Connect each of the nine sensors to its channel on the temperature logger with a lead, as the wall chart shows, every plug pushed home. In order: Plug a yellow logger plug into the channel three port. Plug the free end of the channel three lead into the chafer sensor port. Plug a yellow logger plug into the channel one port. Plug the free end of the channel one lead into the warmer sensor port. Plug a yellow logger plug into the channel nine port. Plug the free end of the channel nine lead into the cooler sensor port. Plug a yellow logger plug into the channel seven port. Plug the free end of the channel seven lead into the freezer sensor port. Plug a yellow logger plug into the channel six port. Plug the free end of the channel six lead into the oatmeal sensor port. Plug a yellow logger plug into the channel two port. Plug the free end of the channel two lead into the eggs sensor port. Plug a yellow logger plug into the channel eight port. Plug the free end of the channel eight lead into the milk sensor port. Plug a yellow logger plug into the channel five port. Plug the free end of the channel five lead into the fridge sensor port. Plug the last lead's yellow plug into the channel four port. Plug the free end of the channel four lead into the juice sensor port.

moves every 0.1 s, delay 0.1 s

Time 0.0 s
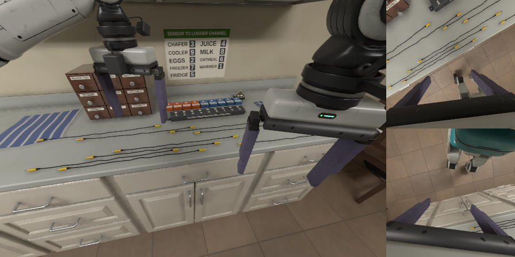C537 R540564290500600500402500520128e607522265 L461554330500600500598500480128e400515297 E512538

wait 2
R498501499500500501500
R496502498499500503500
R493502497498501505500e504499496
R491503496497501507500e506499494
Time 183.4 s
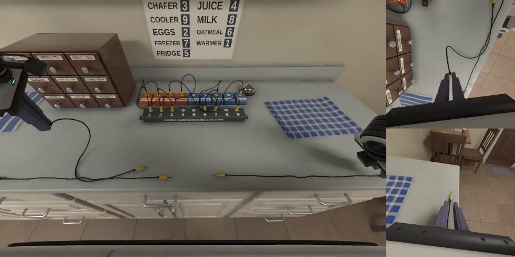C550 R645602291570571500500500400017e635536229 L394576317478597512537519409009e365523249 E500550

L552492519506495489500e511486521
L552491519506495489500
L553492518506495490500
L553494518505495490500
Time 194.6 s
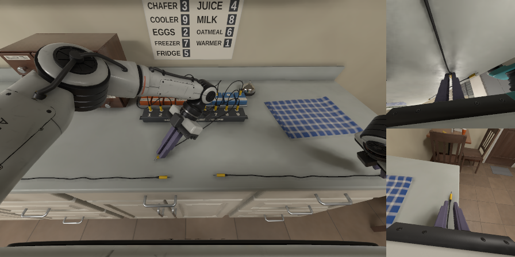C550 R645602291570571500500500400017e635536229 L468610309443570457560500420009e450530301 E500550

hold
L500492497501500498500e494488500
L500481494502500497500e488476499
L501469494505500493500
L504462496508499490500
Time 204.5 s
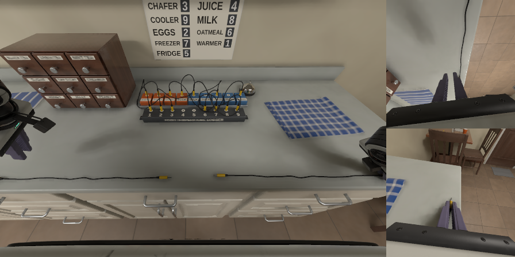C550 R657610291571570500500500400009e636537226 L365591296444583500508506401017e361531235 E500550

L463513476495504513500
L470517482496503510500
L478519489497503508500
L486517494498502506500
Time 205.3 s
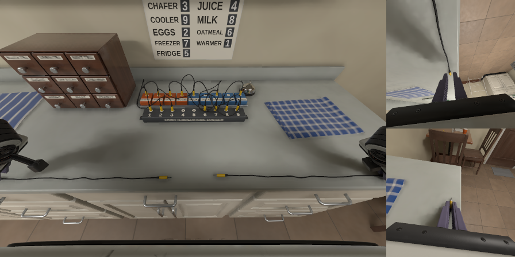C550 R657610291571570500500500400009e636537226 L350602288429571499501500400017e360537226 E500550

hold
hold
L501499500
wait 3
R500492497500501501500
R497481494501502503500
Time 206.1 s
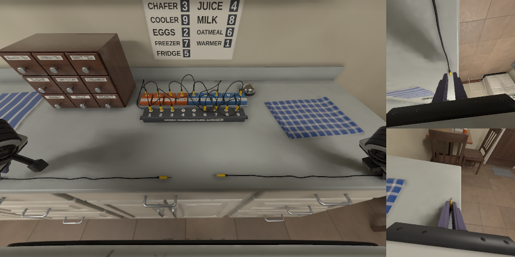C550 R657609290571571500500500400009e635537225 L350602288429571499502500400017e360537226 E500550

R491470495504504505500
R482466497506506506500 L500500500
R470468501507507508500
R459473506508509509500
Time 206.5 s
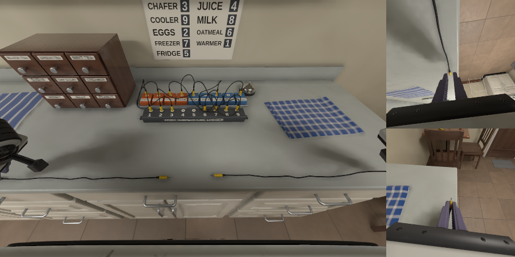C550 R646594290562578502490510401009e635537220 L350602288429571499502500400017e360537226 E500550

R453480512508510510500
R451487515508510510500
R450492517509509510500
R450494519510509511500
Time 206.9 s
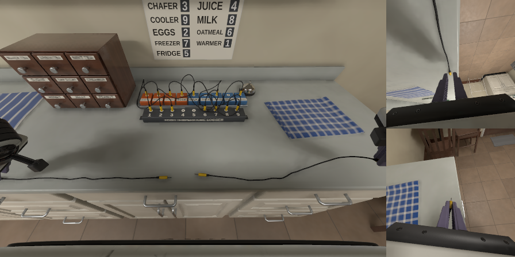C550 R625588296551586505474521406009e635534231 L350602288429571499502500400017e360537226 E500550

R449495518509510511500
R448495517509510511500e494489529
R447496516510509511500e493487527
R447495516510509511500
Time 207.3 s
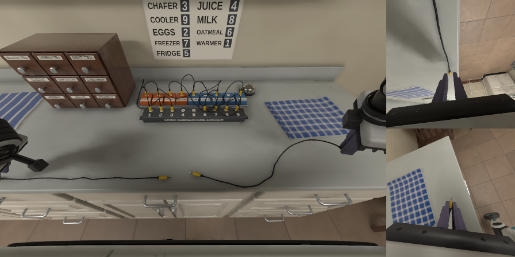C550 R605586303539591511459528413009e633529244 L350602288429571499502500400017e360537226 E500550

R448495516509510512500
R448495516509510512500
R447494516510509512500
R448494516510509511500
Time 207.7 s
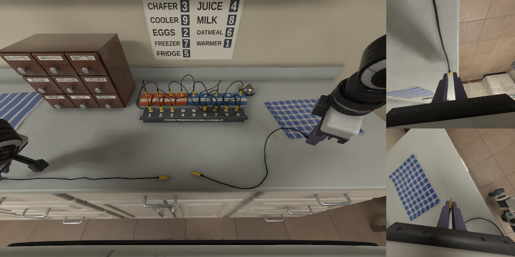C550 R579584310524595521440532427009e628526257 L350602288429571499502500400017e360537226 E500550

R449495516510510511500e485490526
R448495515510510512500
R447494515510509512500
R447495516510509511500
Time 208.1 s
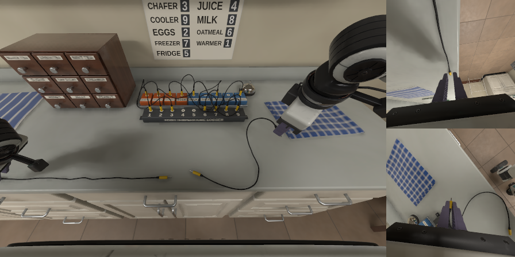C550 R555581317513594532425530442009e619522270 L350602288429571499502500400017e360537226 E500550

R448495517510510511500
R448495516510510512500e472494527
R448496516510509512500e470496526
R449496515510509511500e467498526
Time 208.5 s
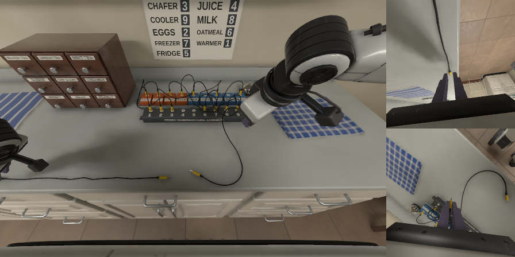C550 R535579324504590543414525456009e607520283 L350602288429571499502500400017e360537226 E500550

R449496514510509511500e465500525
R448496515511509511500e464499523
R449497517510510512500
R453497522510510512500
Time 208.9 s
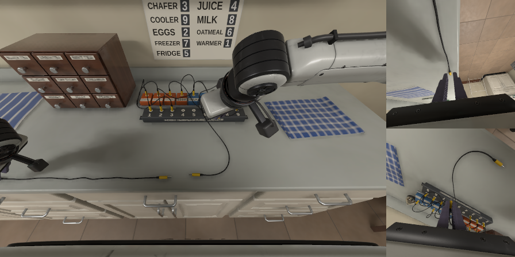C550 R510578332497582558404514475009e589519293 L350601288429571499502500400017e360537226 E500550

R462496532510509511500
R472497541510509511500
R484501547509508509500e488511506
R495507549507506507500e495511503
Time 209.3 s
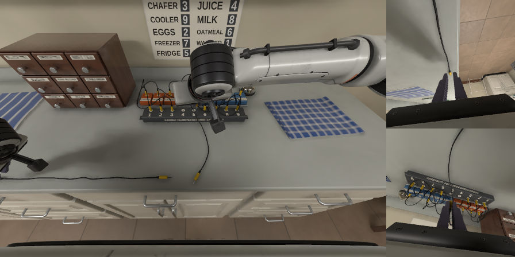C550 R499578350494573568401502489009e578524298 L350602288429571499502500400017e360537226 E500550

R500518540504503504500e499515502
R502528528e499518502
R502529517e497516502
R502527509e499513501
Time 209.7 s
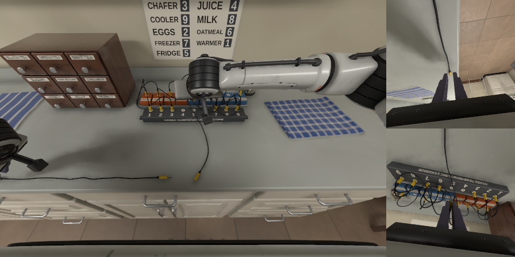C550 R499588361493571570400500491009e577530299 L350601288429571499502500400017e360537226 E500550

R501521504
R501516501
R501510500
R501505500
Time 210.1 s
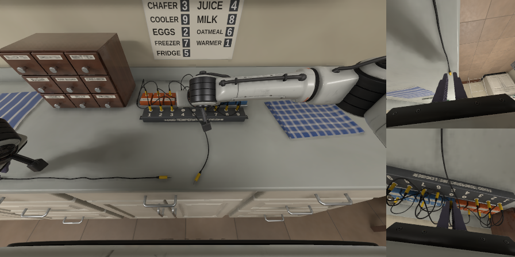C550 R499594361493571570400500491009e576534299 L350601288429571499502500400017e360537226 E500550

R501502500
R500502500
hold
hold
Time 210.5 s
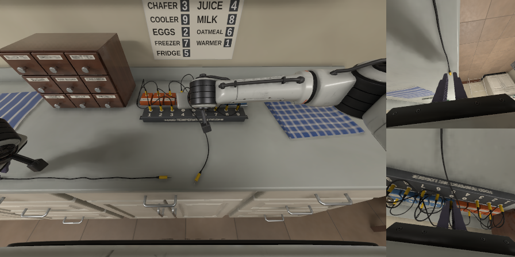C550 R499595361493571570400500491009e576535299 L350601288429571499502500400017e360537226 E500550

hold
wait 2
R500502500
R500503501
R500504500
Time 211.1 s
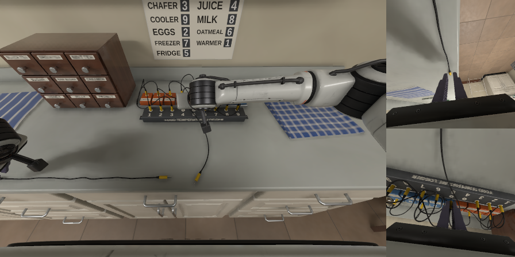C550 R499596361494571570400500491009e576535300 L350601288429571499502500400017e360537226 E500550

R500505500
R500506500
R500505500
R500504500
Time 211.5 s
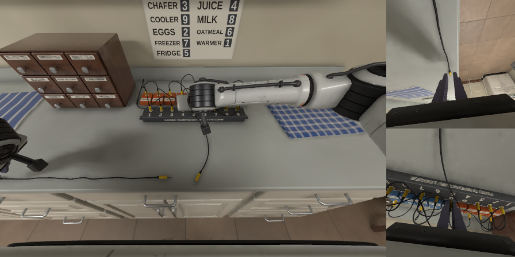C550 R499598361493571571400500491009e576536300 L350601288429571499502500400017e360537226 E500550

R501503499500500500500
hold
hold
R500506500
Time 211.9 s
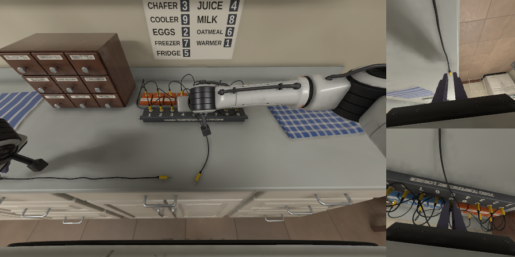C550 R499598361493570571400500491009e576537300 L350601288429571499502500400017e360537226 E500550

R500509500
R500511500
R500513500
R501513500
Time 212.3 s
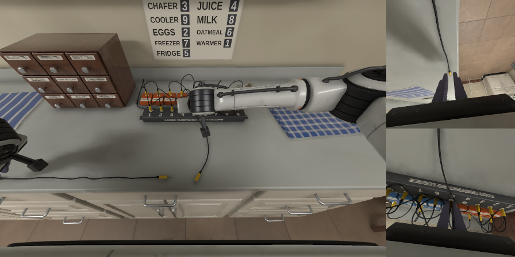C550 R499600362493569572400500491009e576538300 L350601288429571499502500400017e360537226 E500550

hold
hold
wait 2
R501505499498500499514
R501501499498500499508
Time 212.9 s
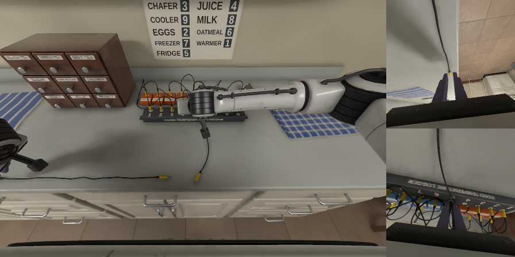C550 R499600362493569572400500491009e576538300 L350601288429571499502500400017e360537226 E500550

hold
R501500498498500500500
R501494494
R501487488e505491499
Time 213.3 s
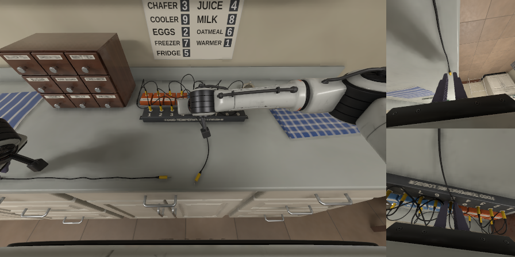C550 R499599359493571570400500491017e576538299 L350601288429571499502500400017e360537226 E500550

R501480481e505486500
R501475475e504485499
R503474468498501500500e507485498
R506475466496502501500e509483497
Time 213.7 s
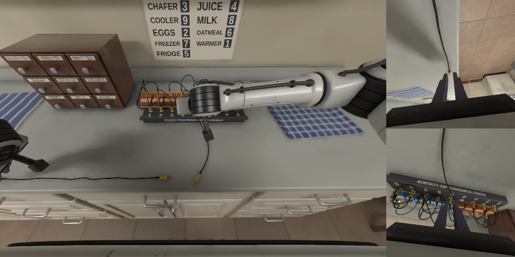C550 R500589347493572569400499491017e579532299 L350602288429571499502500400017e360537226 E500550

R506484471490503502500
R504492477485504503500
R503497481482505503500
R503499481482506503500
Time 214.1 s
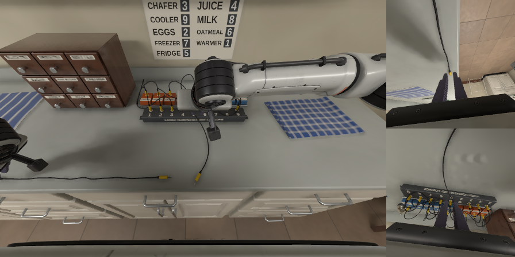C550 R502585338494583555400494497017e582528298 L350601288429571499502500400017e360537226 E500550

R503500481482505503500
R503502481482505503500
R503503482483505504500
R503503482483505504500
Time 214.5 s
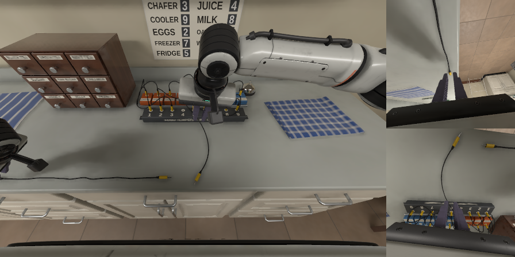C550 R503585328492595529401489508017e583529297 L350601288429571499502500400017e360537226 E500550

R504504481482505503500
R503506481482505503500
R504506482483506504500
R505506482483506504500e505506498
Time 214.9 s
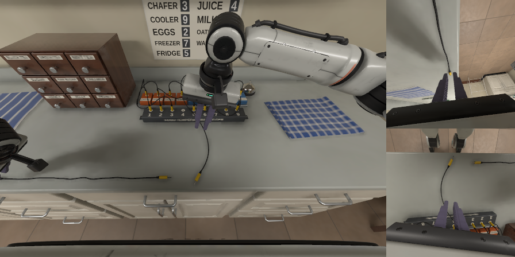C550 R505587321488599506403488519017e584533297 L350601288429571499502500400017e360537226 E500550

R504506482482505503500
R504507482482505503500
R503507482483505504500
R503508482483505504500
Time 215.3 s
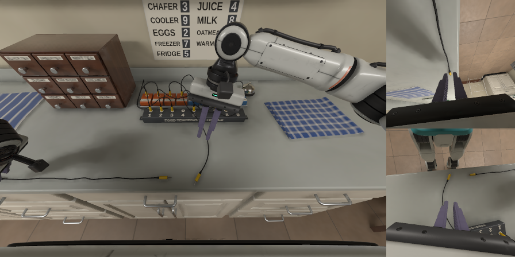C550 R506591313482597481405489530017e586538296 L350602288429571499501500400017e360537226 E500550

R502509483483505503500
R502510484483505503500
R502511484482505504500
R502512484482505504500
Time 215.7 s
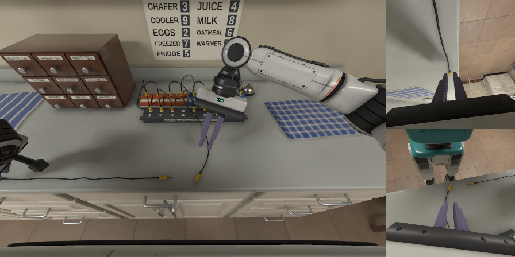C550 R507595306475587458408493539017e588545295 L350602288429571499501500400017e360537226 E500550

R502513486483505503500
R501513488484505503500
R499513491487504503500
R498512494491503502500
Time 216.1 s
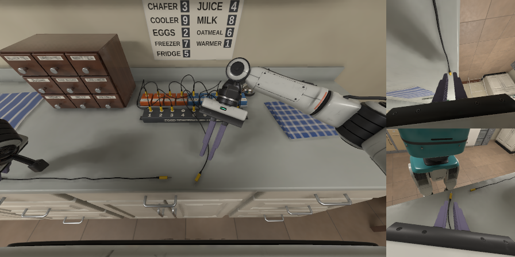C550 R507601300466572439412499547017e588554293 L350602288429571499502500400017e360537226 E500550

R498507496495501501500
hold
R500500500
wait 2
R495504490
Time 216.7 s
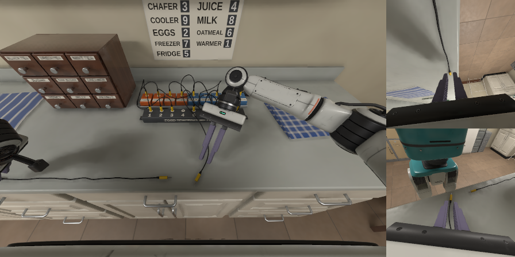C550 R507602299466570438412500548017e587555293 L350602288429571499502500400017e360537226 E500550

R489508480500500499500
R488512478
R489514481
R493515487500500500500e500505499
